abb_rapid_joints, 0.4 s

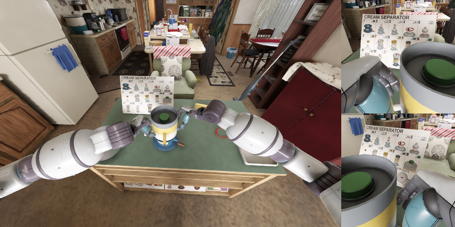R joints 59 46 -50 119 49 -57 57, 640 -43 927, -10 49 -87, 98 20 0, 50, tips 21 23 153, 30 93 155, 6 93 154. L joints 57 54 -58 135 18 -76 106, 589 113 929, 20 -45 -87, -91 -41 0, 50, tips 21 -23 153, 30 -94 155, 6 -93 154. Torso joints 490. Base. Head 0 45. Camera 191 0 1458, 71 0 -71, 0 -100 0
T_ROB_R: MoveAbsJ [59.0,46.2,-50.3,118.8,48.8,-57.5,56.9], vmax, fine, tool0;
T_ROB_R: g_MoveTo 49.9;
T_ROB_R: Set_thumb [20.9,22.9,153.3];
T_ROB_R: Set_index [29.9,93.4,155.1];
T_ROB_R: Set_middle [5.9,92.9,154.1];
T_ROB_L: MoveAbsJ [57.5,54.3,-58.3,135.1,18.3,-76.2,106.0], vmax, fine, tool0;
T_ROB_L: g_MoveTo 50.2;
T_ROB_L: Set_thumb [20.9,-22.9,153.0];
T_ROB_L: Set_index [30.1,-93.8,155.2];
T_ROB_L: Set_middle [6.0,-93.3,154.3];
Set_torso [489.7];
Set_base [0.0,0.0,0.0];
Set_head [0.1,44.9];

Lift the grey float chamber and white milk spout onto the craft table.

T_ROB_R: MoveAbsJ [59.2,46.1,-50.2,119.1,49.3,-57.6,56.9], vmax, fine, tool0;
T_ROB_R: g_MoveTo 49.6;
T_ROB_R: Set_thumb [24.2,22.7,153.9];
T_ROB_R: Set_index [30.9,92.6,154.1];
T_ROB_R: Set_middle [6.0,93.0,154.1];
T_ROB_L: MoveAbsJ [57.7,54.1,-58.2,135.3,18.7,-76.2,105.8], vmax, fine, tool0;
T_ROB_L: g_MoveTo 48.9;
T_ROB_L: Set_thumb [25.7,-23.9,154.0];
T_ROB_L: Set_index [31.4,-91.8,154.3];
T_ROB_L: Set_middle [6.0,-92.9,154.3];
